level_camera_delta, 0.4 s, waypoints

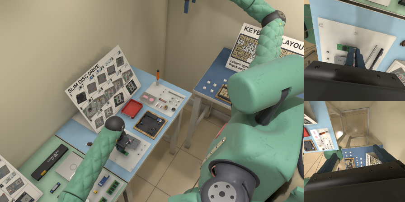R 215 752 1288, 0 100 0, 44 0 90, 110. L -158 1141 611, 0 100 0, -84 0 55, 6. Camera 1978, 0 78 63, 100 0 0

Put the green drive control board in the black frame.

R500501501 L567494605500499500501
